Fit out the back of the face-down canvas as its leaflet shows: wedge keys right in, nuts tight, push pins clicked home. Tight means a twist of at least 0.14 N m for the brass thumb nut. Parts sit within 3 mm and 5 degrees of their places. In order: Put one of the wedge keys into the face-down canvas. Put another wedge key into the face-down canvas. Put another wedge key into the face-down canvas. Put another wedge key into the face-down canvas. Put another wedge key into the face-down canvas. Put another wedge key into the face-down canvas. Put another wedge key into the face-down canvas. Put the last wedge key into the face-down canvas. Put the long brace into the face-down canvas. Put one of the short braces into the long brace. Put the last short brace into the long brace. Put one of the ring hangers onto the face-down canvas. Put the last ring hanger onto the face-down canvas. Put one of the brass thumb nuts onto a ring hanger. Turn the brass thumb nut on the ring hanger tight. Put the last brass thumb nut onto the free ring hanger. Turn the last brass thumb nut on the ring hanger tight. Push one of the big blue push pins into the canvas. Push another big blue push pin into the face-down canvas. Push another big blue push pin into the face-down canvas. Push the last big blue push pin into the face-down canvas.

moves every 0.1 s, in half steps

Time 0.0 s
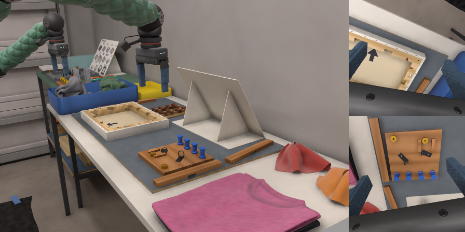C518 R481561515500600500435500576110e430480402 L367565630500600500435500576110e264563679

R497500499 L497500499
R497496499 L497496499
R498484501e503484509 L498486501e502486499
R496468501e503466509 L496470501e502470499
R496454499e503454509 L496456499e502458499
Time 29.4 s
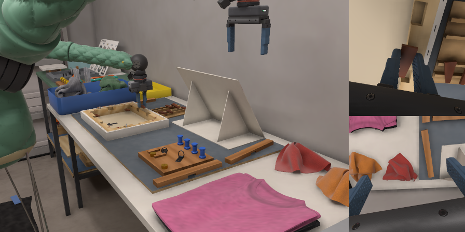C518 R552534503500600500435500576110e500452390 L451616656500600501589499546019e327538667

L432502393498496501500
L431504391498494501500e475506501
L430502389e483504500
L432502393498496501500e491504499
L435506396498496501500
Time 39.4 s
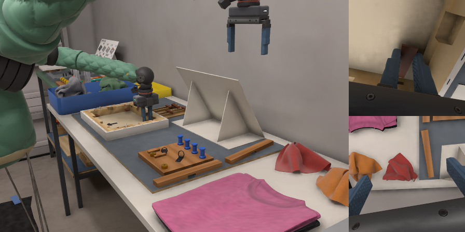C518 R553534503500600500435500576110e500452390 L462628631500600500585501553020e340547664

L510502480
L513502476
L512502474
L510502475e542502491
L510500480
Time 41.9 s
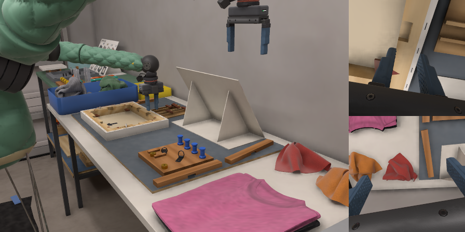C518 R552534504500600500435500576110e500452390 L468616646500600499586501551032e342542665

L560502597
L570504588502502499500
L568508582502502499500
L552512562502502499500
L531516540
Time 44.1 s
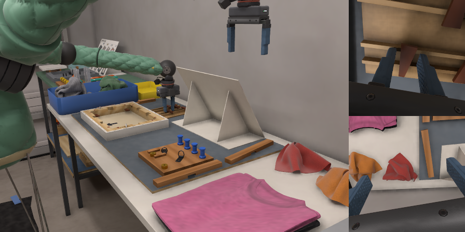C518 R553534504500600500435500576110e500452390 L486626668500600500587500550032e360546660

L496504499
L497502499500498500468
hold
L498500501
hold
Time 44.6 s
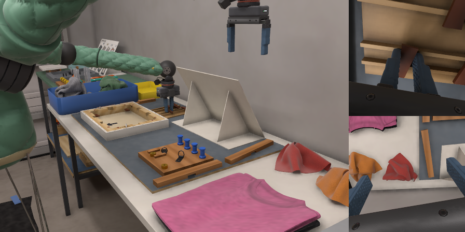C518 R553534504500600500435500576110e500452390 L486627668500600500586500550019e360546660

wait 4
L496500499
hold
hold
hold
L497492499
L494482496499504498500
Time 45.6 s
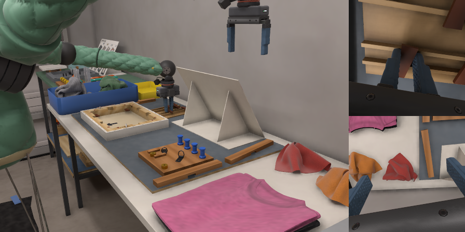C518 R553534504500600500435500576110e500452390 L486626668500600500586500550019e360546660

L477468476499520498500
L453462453500538500500
L435464430500554500500e464478513
L425472414500566500500
L420482408500572500500
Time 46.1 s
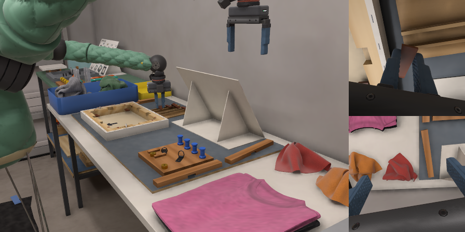C518 R552534503500600500435500576110e500451390 L474617654501600501599499514019e347540664

L418494406499572503500
L418500406499570503500
L414502403498570501500e466496506
L415502405498570501500
L417502404498572501500
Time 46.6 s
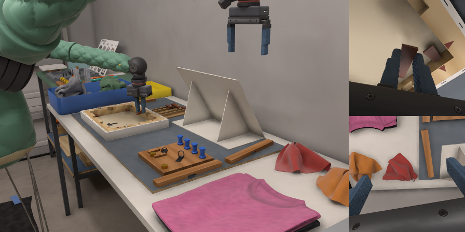C518 R553534503500600500435500576110e500452390 L452616629500600501587500452019e332538667

L421506409498572501500
L425510414498570501500e492498501
L440512432500552500500e502500499
L458514453500528500500
L476512475
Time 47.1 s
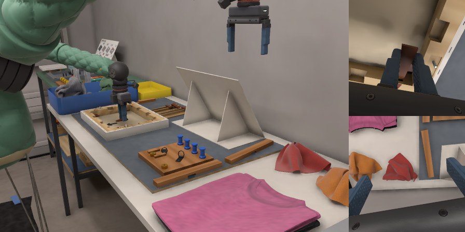C518 R553534503500600500435500576110e500452390 L436618610501600501553500415019e325538667

hold
hold
hold
L496516501
L496528499
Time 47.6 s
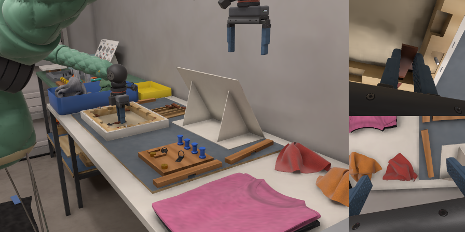C518 R553534503500600500435500576110e500452390 L435621609500600500552500415019e324539667

L493530498
L490522497
L487514494
L482506492500502500500
L476504487
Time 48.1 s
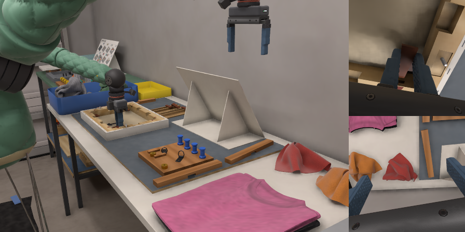C518 R553534504500600500435500576110e500452390 L432625607500600500552500414019e323542667

L471502485500500500500
L471502483
L473502484
L479502488
L483502493
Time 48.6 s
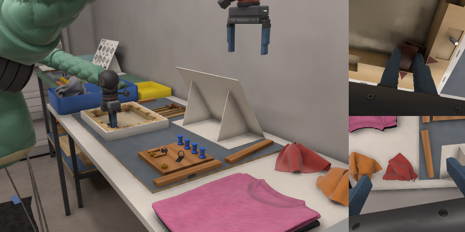C518 R552534503500600500435500576110e500452390 L426625603500600500552500415019e320542667

Le517494500
hold
L497500499
hold
L497500499500500500515
L496500499500500500507
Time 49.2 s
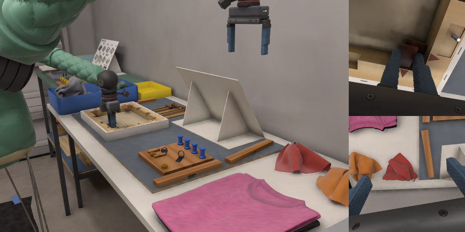C518 R553534504500600500435500576110e501452390 L426625603500600500552500415019e319541667

hold
hold
L498502501
hold
hold
hold
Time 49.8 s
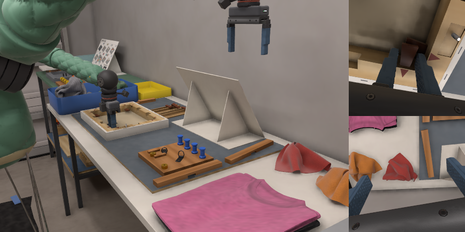C518 R553534504500600500435500576110e501452390 L426625603500600500552500415026e319541667

L498482501
L502462506500500500506
L529458532
L556466563
L579480584
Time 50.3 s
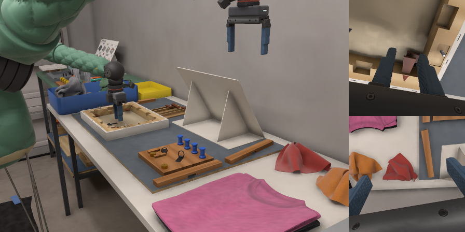C518 R552534503500600500435500576110e501452390 L434616612500600500552500415032e321538667

L586492592e565490498
L591496595e569494497
L591498595e578496493
L587502590
L589502589501506497500
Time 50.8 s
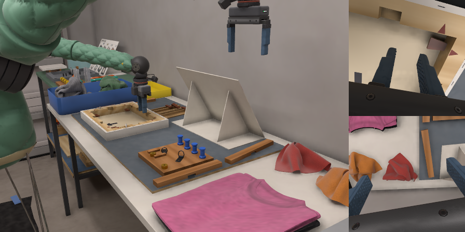C518 R553534503500600500435500576110e500452390 L456616634499600500552500415032e335536667

L590500587501536497500
L592500584502568499500
L588500579502584499500
L586502573501588497500
L583502570501588497500e606502469
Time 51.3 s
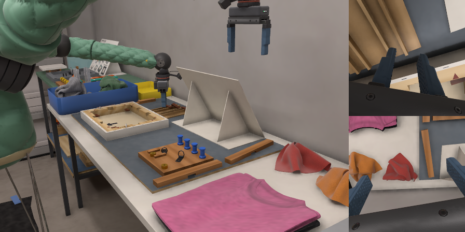C518 R553534504500600500435500576110e500452390 L483616658500600500490500401032e355537663

L579502567501586497500
L579500565501588497500
L570506560502586499500
L566510553502582499500
L554516544502560499500
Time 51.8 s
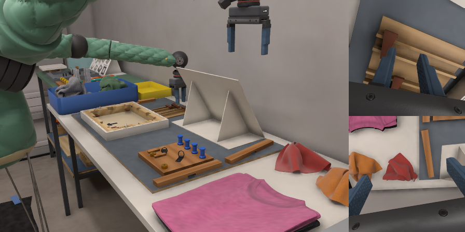C518 R553534504500600500435500576110e500452390 L501616672500600499428499430032e376537654

L543518536502538499500
L520514520502518499500
hold
L494502500
hold
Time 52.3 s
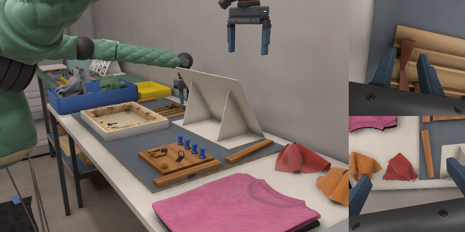C518 R553534504500600500435500576110e500451390 L508619677500600500417500444032e383539651

hold
L496504501
L496516501
L497528503500498500500
L497534503
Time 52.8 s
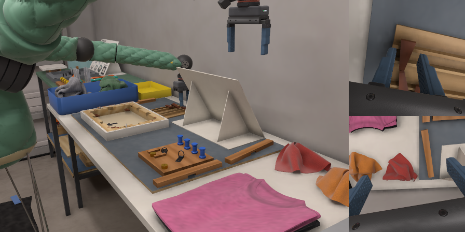C518 R553534503500600500435500576110e500452390 L507622678500600500417500444032e384541650

L496530501
L496520499
L496512499
hold
hold
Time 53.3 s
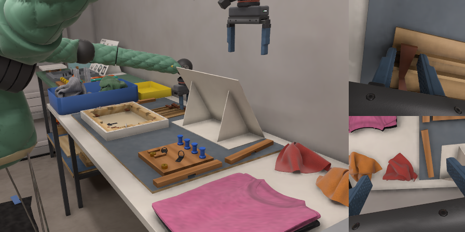C518 R552534503500600500435500576110e500451390 L507626678500600500418500443032e384543649

L497500499499500498468
hold
L498502501500500500500
hold
L497500499
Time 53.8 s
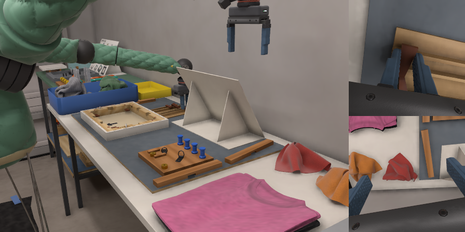C518 R553534503500600500435500576110e500451390 L507626678500600500418500443019e385543649

hold
hold
hold
L496492499
L490482501500502500500
L465464510500516500500
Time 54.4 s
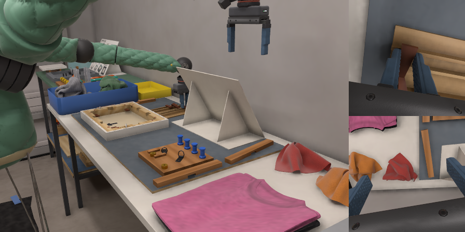C518 R553534504500600500435500576110e500451390 L506624678500600500417500445019e384542650

L435452519500532500500
L402458529499548498500
L377472529499560498500
L367490514498562501500
L373496488499564503500
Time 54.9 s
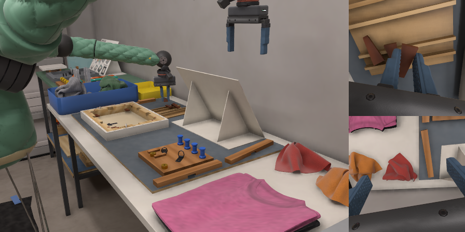C518 R552534504500600500435500576110e500451390 L478616682501600500400501490019e356536662

L397502443499570503500e424494519
L424504406498574501500e449492512
L451504382498572501500
L464502370499566503500
L471502366499562503500
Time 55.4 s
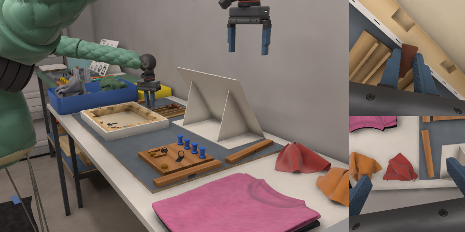C518 R553534503500600500435500576110e500452390 L462616656500600501414500551019e338534666

L474502369498558501500
L478504368497562499500
L479508371500562500500
L484512397500544500500e544504493
L488516426498524501500
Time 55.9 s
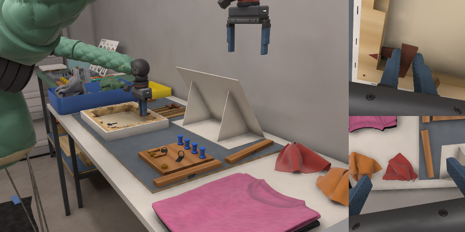C518 R553534504500600500435500576110e500452390 L458618625500600501446500584019e339534666

L494510464498510501500
hold
hold
hold
L498516501500496500500
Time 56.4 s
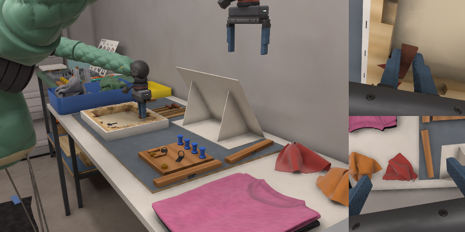C518 R552534504500600500435500576110e500452390 L457619622500600500449500586019e340535666

L500530500
L503530501499496498500
L506520504
L509512507
L512506510
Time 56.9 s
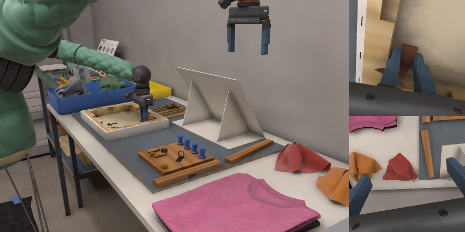C518 R553534503500600500435500576110e500452390 L459624623500600500446500584019e342538665

L517502513
L522502515
L525502517
L522502513
L517500511
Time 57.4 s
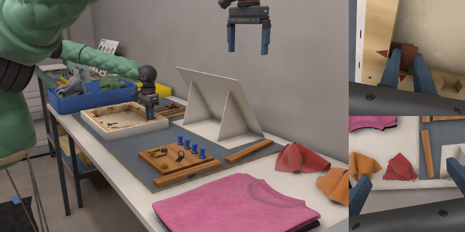C518 R553534504500600500435500576110e500452390 L466625627500600500446500584019e347538664

L510500509
L505500507
hold
hold
L498502501500500500515
L498502501500500500507
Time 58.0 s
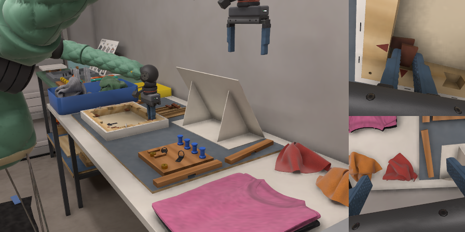C518 R552534503500600500435500576110e500452390 L467625628500600499447500584019e348539664

hold
hold
L497500499
hold
hold
hold
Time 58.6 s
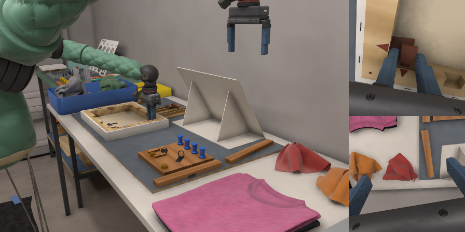C518 R553534503500600500435500576110e500452390 L467625628500600500446500584026e348539664

L498480501
L498462507502498499503
L503458537503480497500
L507468574504458492500
L510480598505436490495e498492501
